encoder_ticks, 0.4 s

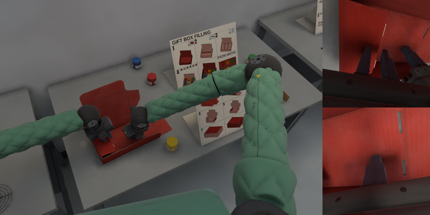R joints 88 40 -123 110 -116 46 -110, 687 -134 16, 17 17 -97, 21 -97 -14, 0. L joints 73 32 -96 107 72 -66 87, 683 -18 81, 4 -23 -97, 17 -96 24, 20. Torso joints 781. Base. Camera 66 -16 1076, 56 -23 -80, -34 -94 4
3047,2503,644,3304,732,2577,799,0,2879,2416,952,3267,2865,1296,3039,20,781,0,0,2048

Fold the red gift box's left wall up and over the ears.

3035,2499,642,3294,722,2568,805,0,2875,2434,970,3282,2874,1318,3030,20,779,0,0,2048
